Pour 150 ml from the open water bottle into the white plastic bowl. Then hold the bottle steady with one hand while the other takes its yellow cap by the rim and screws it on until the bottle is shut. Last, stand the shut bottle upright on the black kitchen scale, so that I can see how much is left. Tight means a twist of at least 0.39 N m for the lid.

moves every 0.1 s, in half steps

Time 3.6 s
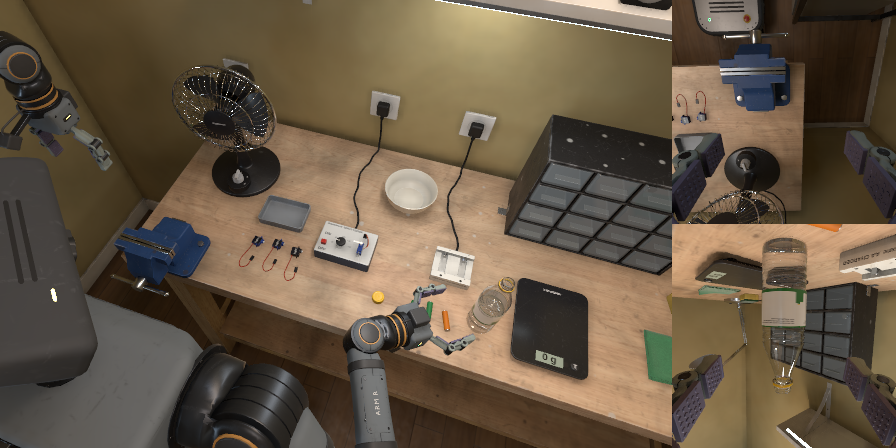C556 R568710333590526534465500594106e518689232 L377656394500600500406500534106e334580328

R531510510
R551516517
R566520523
R575520526
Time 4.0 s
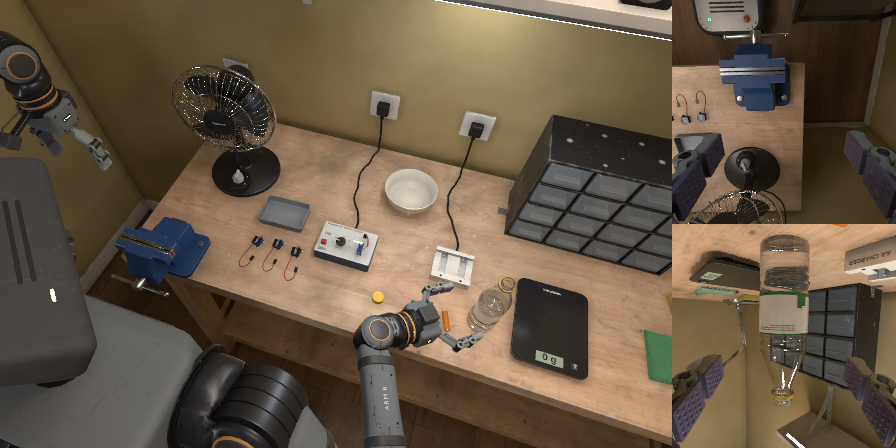C556 R574712335591526534465500594106e521689235 L377656394500600500406500534106e334580328

R578520527
R575518526
R570518523
R558516519
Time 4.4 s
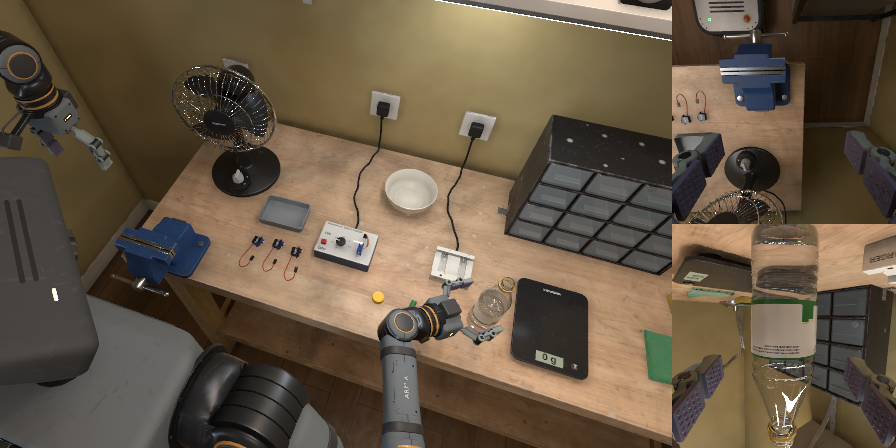C556 R587715340591526533465500594106e524689241 L377656394500600500406500534106e334580328

R546512515
hold
R512502504
hold
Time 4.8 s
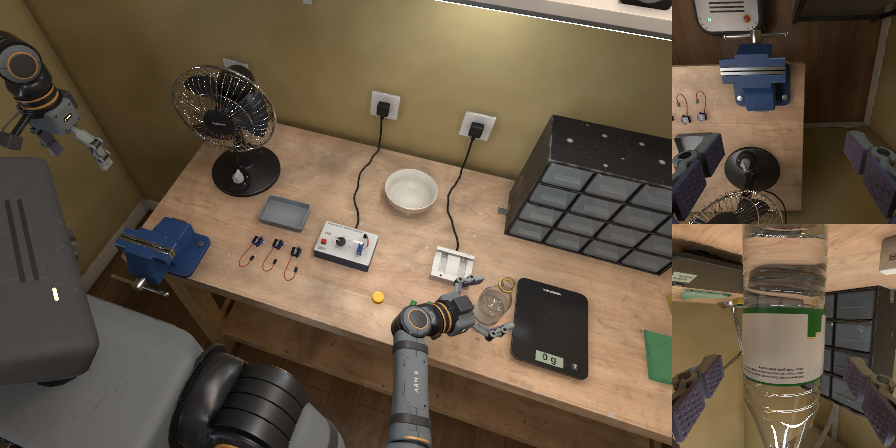C556 R593717342591526534465500594106e525690244 L377656394500600500406500534106e334580328

hold
R499498498
hold
R499498498500500500460
R499498498500500500460
R499498498500500500460
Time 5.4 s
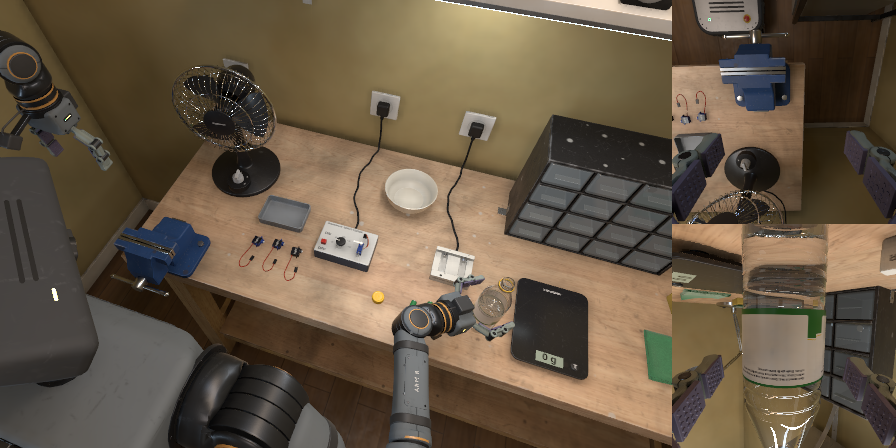C556 R593717342590526534465500594104e525690244 L377656394500600500406500534106e334580328

R499496498500500500460
R499496498500500500460
R499496498500500500470
hold
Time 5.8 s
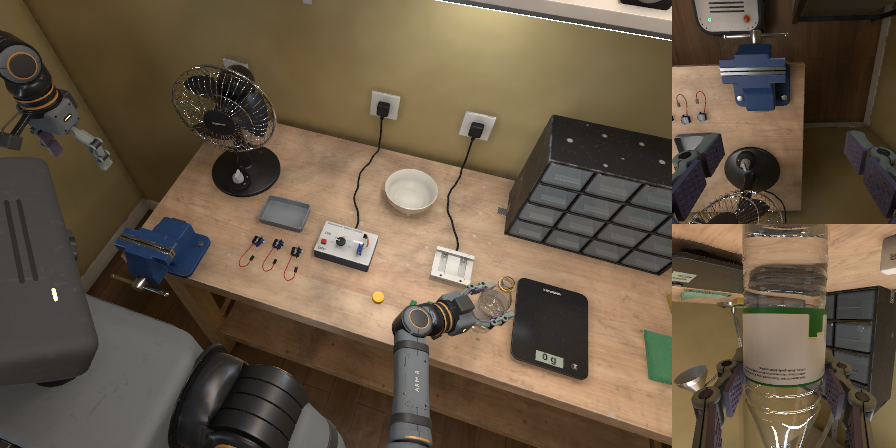C556 R593717342590526534465500594061e525690244 L377656394500600500406500534106e334580328

hold
hold
hold
hold
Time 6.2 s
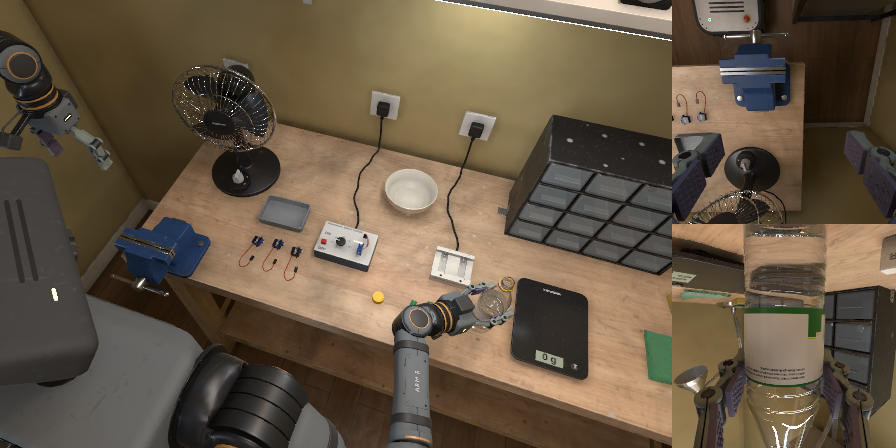C556 R593717342590526534465500594059e525690244 L377656394500600500406500534106e334580328

R499498496499500498490
hold
hold
R499488498500500500500
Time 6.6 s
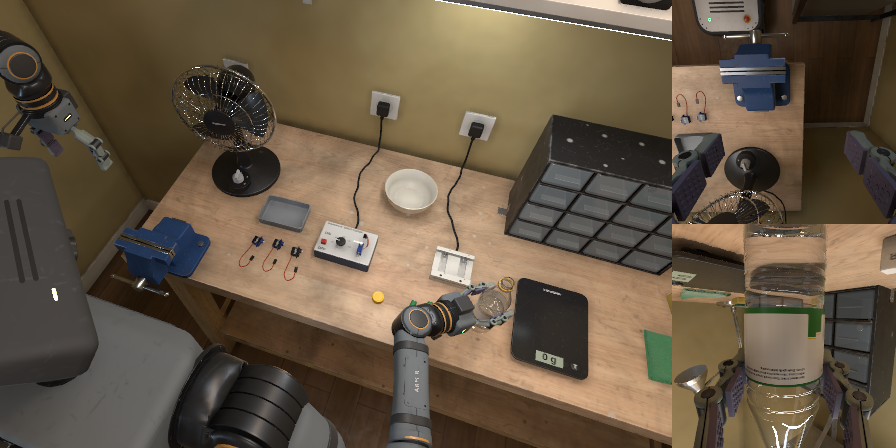C556 R593717342591526534465500594059e525690244 L377656394500600500406500534106e334580328

R499472498
R497448503500498500500
R497426510500496500500
R492418531499494498500
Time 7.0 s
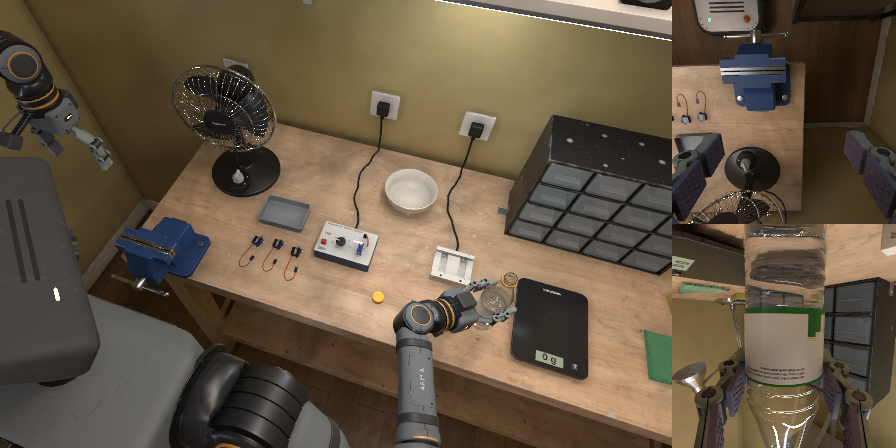C556 R593711343590526534464500593058e530685243 L377656394500600500406500534106e334580327

R487420558501492497500
R483438583497490497500
R481458599489490493500
R480478601479488489500
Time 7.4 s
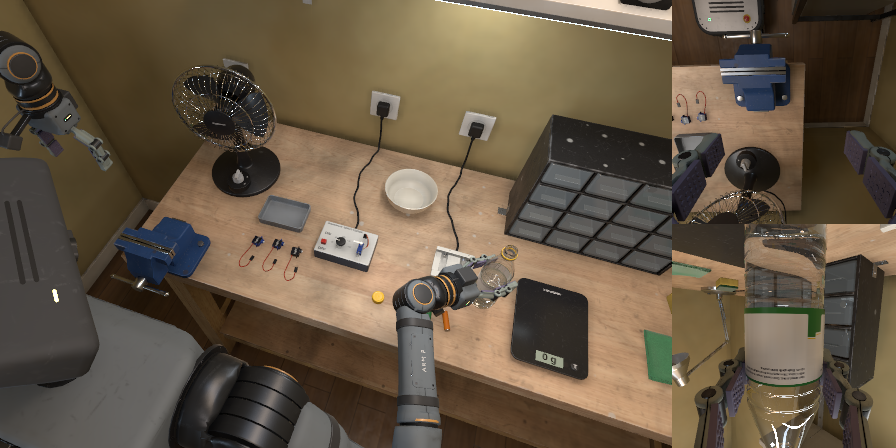C556 R591701353589526538460502592058e528690252 L377656394500600500406500534106e334580327

R478492597470488483500
R478498591463488481500
R479502582459490481500
R479506576457490482500
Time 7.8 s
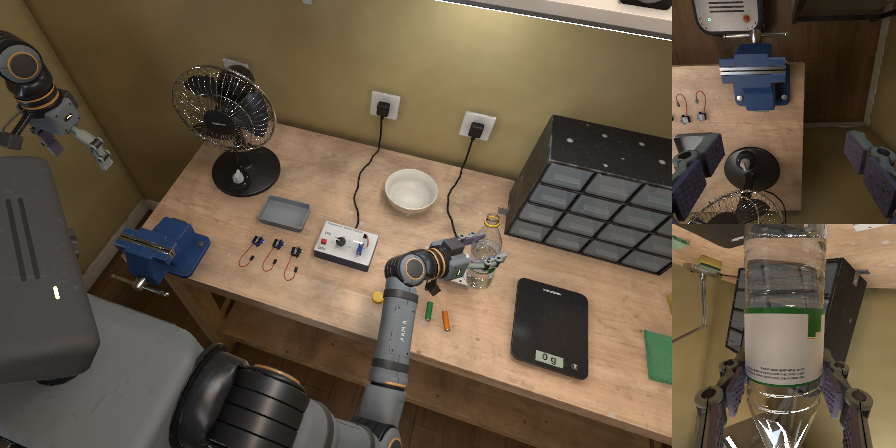C556 R589701369589525538457523587058e516702270 L377656394500600500406500534106e334580327

R479510571457490482500
R479514570457490482500
R478518568457488482500
R477522566455488482500
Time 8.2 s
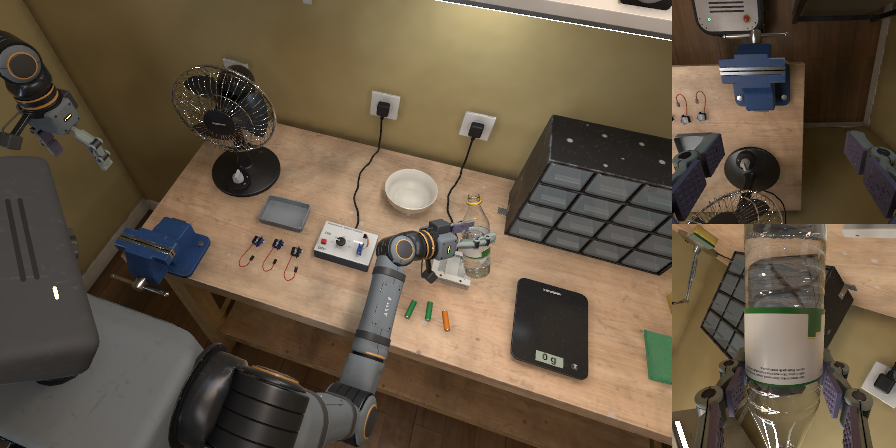C556 R586703380590525536456547577058e507704284 L377656394500600500406500534106e334580327

R477524566455488482500
R477526564455490482500
R476526562455490482500
R477528560455490482500
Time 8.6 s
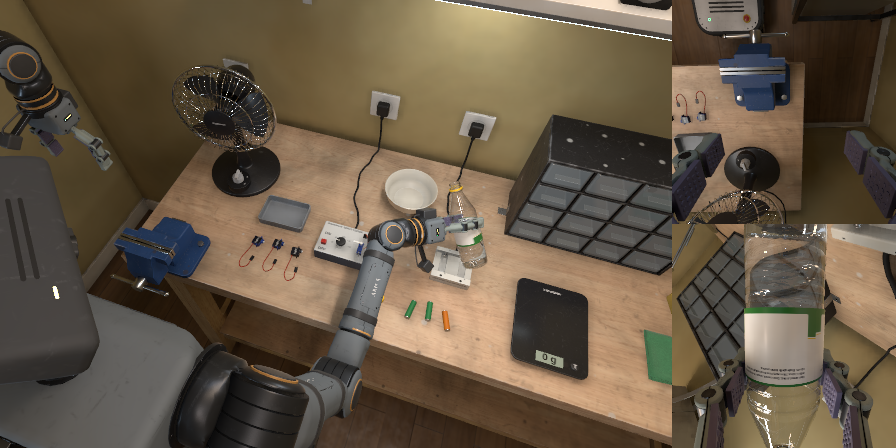C556 R583707391590524535458568560058e501703295 L377656394500600500406500534106e334580327

R477528560455488482500
R479528559456490484500
R478528557456490484500
R479524552458492485500
